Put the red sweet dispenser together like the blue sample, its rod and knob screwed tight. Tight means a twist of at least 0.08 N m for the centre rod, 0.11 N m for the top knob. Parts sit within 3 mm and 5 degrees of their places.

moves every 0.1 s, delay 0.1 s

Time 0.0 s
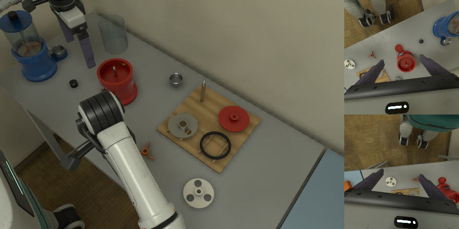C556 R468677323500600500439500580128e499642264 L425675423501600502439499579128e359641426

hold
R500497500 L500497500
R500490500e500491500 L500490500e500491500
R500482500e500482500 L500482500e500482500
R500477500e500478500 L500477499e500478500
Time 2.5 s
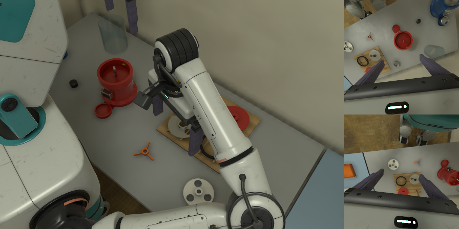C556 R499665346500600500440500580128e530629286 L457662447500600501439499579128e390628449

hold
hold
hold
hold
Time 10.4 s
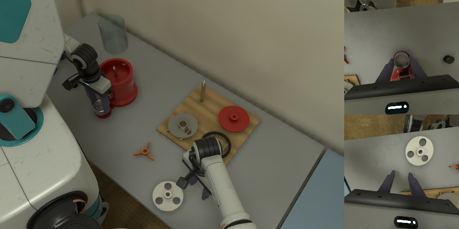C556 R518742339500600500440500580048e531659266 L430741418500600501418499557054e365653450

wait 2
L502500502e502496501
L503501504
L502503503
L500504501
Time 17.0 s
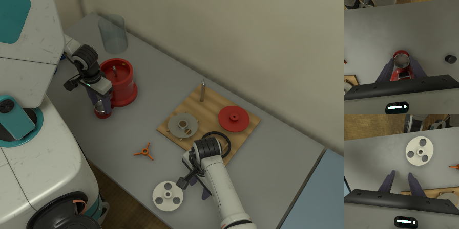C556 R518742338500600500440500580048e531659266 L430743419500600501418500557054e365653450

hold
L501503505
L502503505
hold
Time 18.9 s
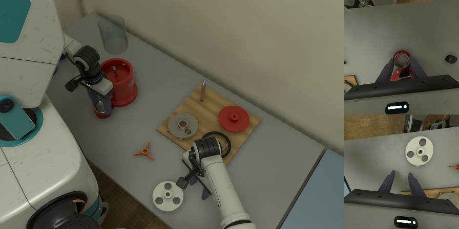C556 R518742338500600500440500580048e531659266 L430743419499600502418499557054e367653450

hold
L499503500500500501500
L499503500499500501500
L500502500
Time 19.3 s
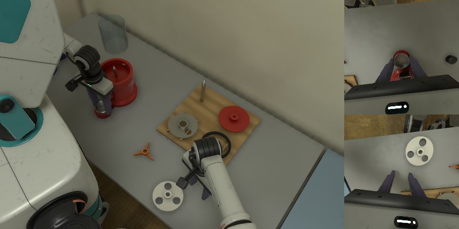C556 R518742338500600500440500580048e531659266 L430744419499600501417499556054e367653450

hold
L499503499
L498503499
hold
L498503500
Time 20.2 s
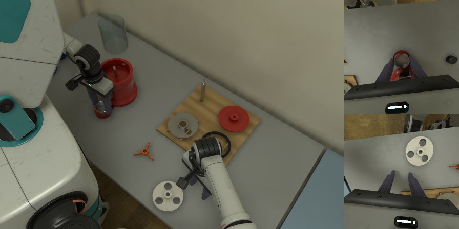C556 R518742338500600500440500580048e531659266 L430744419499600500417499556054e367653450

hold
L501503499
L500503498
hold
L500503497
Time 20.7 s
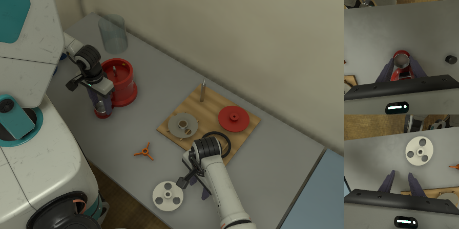C556 R518742339500600500439500580048e531659266 L430744419499600501417499556054e367653450

L499503497
hold
L498503496
L497503497
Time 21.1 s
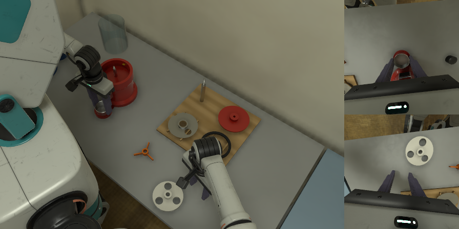C556 R518742339500600500440500580048e531659266 L430744419499600501417499556054e367653450

hold
L496503498
L496503499
L496503500
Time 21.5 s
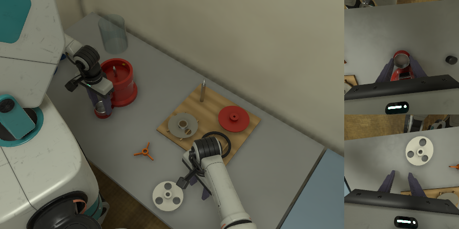C556 R518742338500600500440500580048e531659266 L430744419500600501417499556054e366653450

L497504501
L497504502
L498504503
L499503504
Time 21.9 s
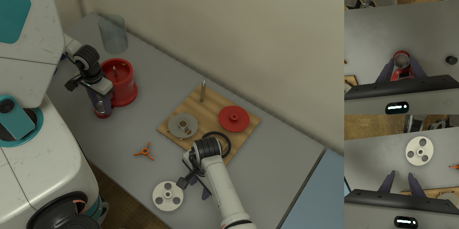C556 R518742338500600500440500580048e531659266 L430744419499600500417500556054e366653450

L499504505
L501504504
L502503504
hold
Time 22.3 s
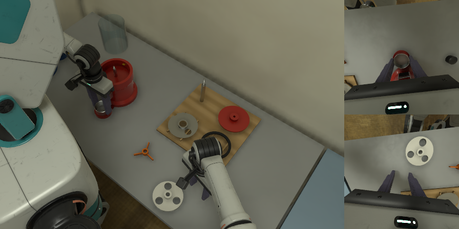C556 R518742338500600500440500580048e531659266 L430744419499600500417499556054e366653450

L503504503
L504503502
L505503502
L505503501
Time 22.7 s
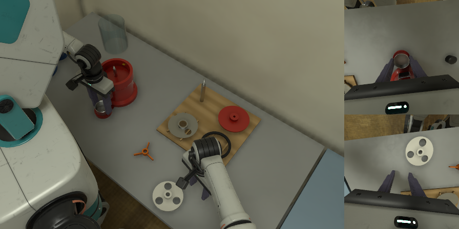C556 R518742338500600500439500580048e531659266 L430743419498600500417498556054e367653450

L506503500
L506502499
L505502498
L503502498
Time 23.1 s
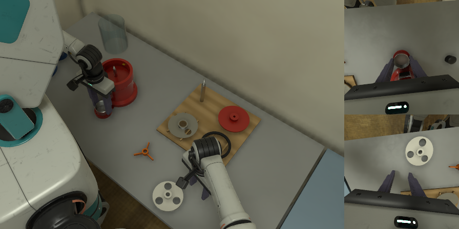C556 R518742339500600500439500580048e531659266 L431743419497600500417497556054e368654451

L502502499500500498500
L500502499500499498500
L499502500499498499500
L499502500
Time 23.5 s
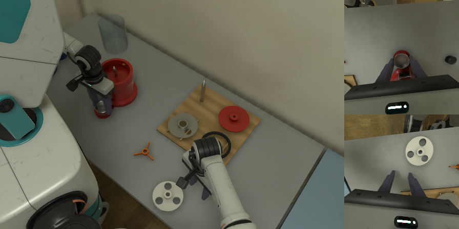C556 R518742338500600500440500580048e531659266 L430744419498600501417498555054e367654450

L498502500500499500500
L498503500
hold
L499504500
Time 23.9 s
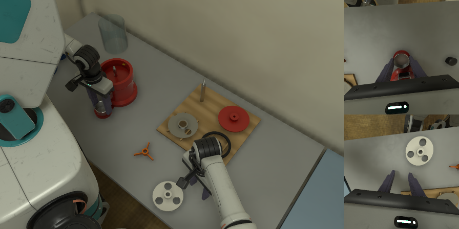C556 R518742338500600500440500580048e531659266 L430744419500600500416500554054e366654450

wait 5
L498503499
L497503499
L496503499
hold
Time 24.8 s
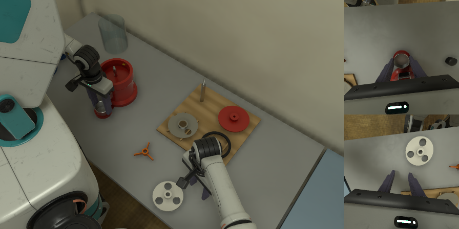C556 R518742338500600500440500580048e531659266 L430744419500600500416500554054e366654450

L495504498
L494504499
L493504499
L493504500
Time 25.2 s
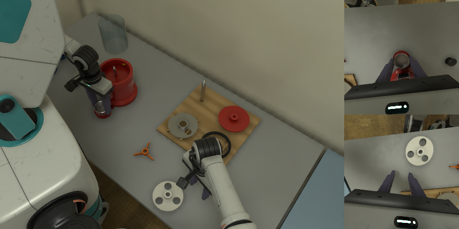C556 R518742338500600500440500580048e531659266 L430744419500600500416500554054e365654450

L493504500500501502500
L493504501
L492504502
L500500500500500500500
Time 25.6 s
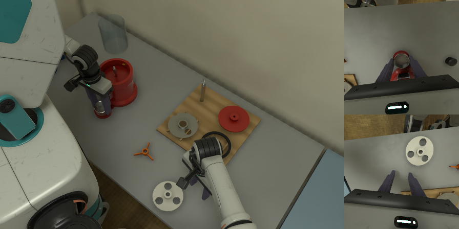C556 R518742338500600500440500580048e531659266 L430744419501600500416501554054e364654450

hold
hold
hold
hold
L500500500500500500520
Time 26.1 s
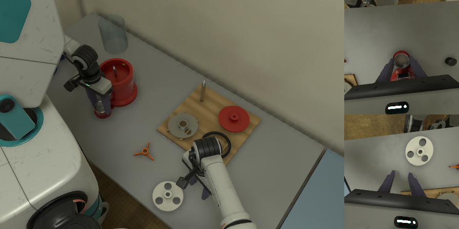C556 R518742339500600500439500580048e531659266 L430744419501600500416500554054e364654450

hold
hold
hold
hold
hold
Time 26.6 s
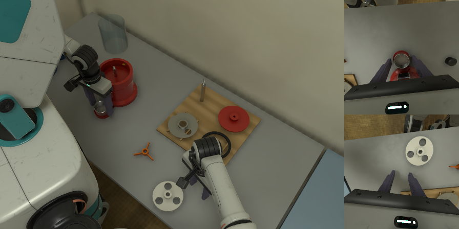C556 R518742339500600500440500580048e531659266 L430744419501600500416500554074e365654450

hold
R496500500 L499495500
R490499499 L499488501
R480497497 L500477501500499500500
R471495496 L501466502500497500500
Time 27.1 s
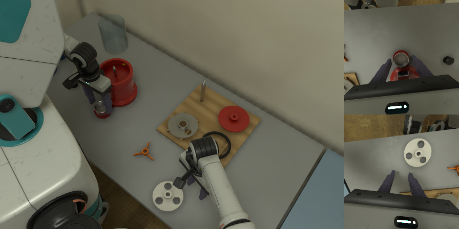C556 R515741338500600500440500580048e531659266 L429740419501600500416500554074e363653450

R464494496 L502456506500495500500
R461494497 L503451510500494501500
R466498497 L503451517500493501500
R475503498 L504454524500493501500
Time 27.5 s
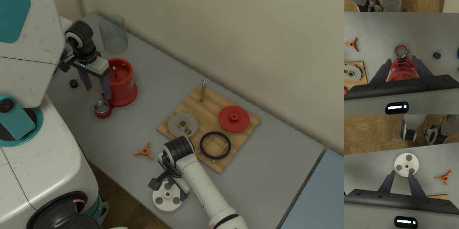C556 R499739337500600500439500580048e531660268 L431720422501600501412500547074e360648449

R484506499 L506461531500492501500
R493508499 L508469538500492500500
R498506500 L508477545500493500500e502492500
L506483550501493501500
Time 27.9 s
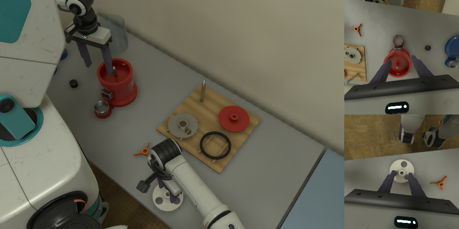C556 R494742336500600500440500580048e531663271 L434704437501600500407501537074e359644448

L502489552501492501500
L498495553501492500500
L491501553501492500500
L485505553501492500500
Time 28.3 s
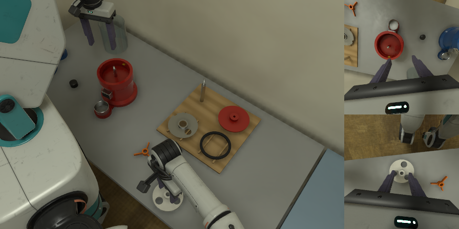C556 R494742336500600500440500580048e531663272 L434700460500600500403500526074e361643449

L480508551501492500500
L476509548501493500500
L473509546502493501500
L472508544502493501500e496499498
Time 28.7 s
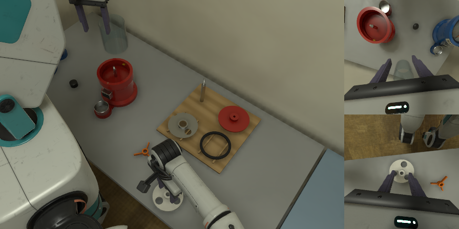C556 R494742336500600500440500580048e531663271 L425703481500600500401500515074e359644448

L474506539502495500500
L478504533501497500500
L484504523
L490502514
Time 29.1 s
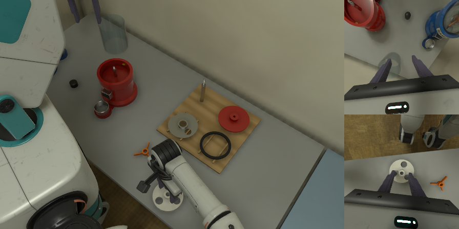C556 R494742336500600500440500580048e531663271 L414705497500600500400500508074e359644448

L495500507
L498500503
hold
hold
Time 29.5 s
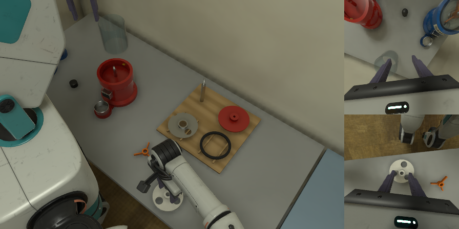C556 R494742336500600500440500580048e531663271 L412705500500600501400499508074e359644448

hold
hold
R500504500
R500509500
R499512499
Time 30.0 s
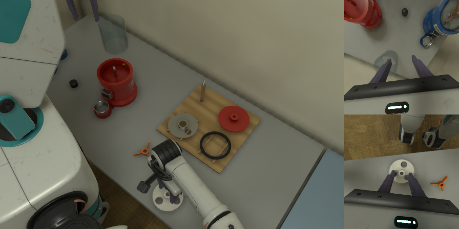C556 R494743336500600500440500580048e531663272 L412705500499600501400499508074e359644448

R499512499
R500508500
R500505500
hold
